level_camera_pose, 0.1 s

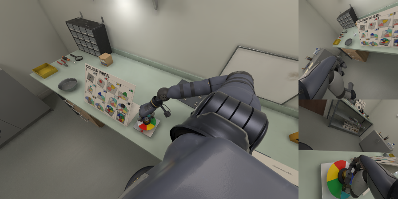R -18 630 329, 1 100 1, -96 1 -29, 11, tips 17 28 107, 19 64 108, 6 44 66, -10 40 59, -21 39 53. L -482 366 95, 0 100 0, 38 0 -93, 31, tips 16 -15 107, 16 -79 108, 6 -44 74, -10 -40 66, -21 -39 59. Head -45 52. Camera 703, 0 79 62, 100 0 0
R496658332501600501404501471011t500500500i500500500m500500500r500500500l500500500 L380592274500600500538500407031t500500500i500500500m500500500r500500500l500500500 E500500

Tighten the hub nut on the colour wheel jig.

R495658332500600500400500505000t501510496i501488495m500500499r500501499l500501499 L380592274500600500538500407032i499500500m500500499
